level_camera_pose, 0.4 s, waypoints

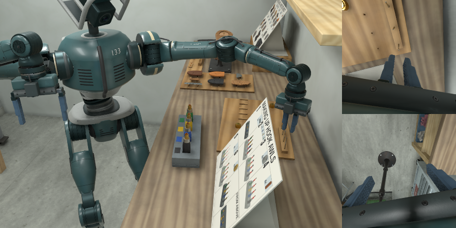R -373 451 803, 5 99 -13, 100 -4 9, 110. L 418 624 1009, 0 100 0, 77 0 -63, 19. Base. Camera 1565, -1 48 87, 100 2 0
R407613451505599487600496509110 L604656502500600500577500437019 B500500500

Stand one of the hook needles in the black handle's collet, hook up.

L604675503
